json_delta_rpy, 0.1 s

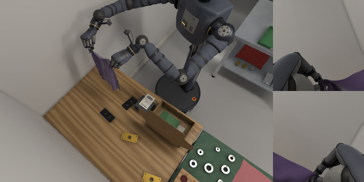R 736 -195 490, 37 42 -83, 82 27 50, 0, tips 14 38 125, 17 50 125, 7 45 63, -10 43 56, -22 42 51. L 685 -6 509, 56 -15 -82, -83 -18 -53, 0, tips 16 -40 125, 17 -53 126, 7 -45 63, -10 -43 56, -22 -42 51. Base. Camera 854 600 1386, -20 -40 -89, -84 54 -5

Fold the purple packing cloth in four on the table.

{"right": {"position": {"x": 8.7, "y": -2.8, "z": 5.3}, "rotation": {"roll": -1.1, "pitch": -2.0, "yaw": 0.3}, "grip": 0.01}, "left": {"position": {"x": 6.1, "y": -4.7, "z": 0.5}, "rotation": {"roll": 1.5, "pitch": -0.5, "yaw": 0.1}, "grip": 0.01}}
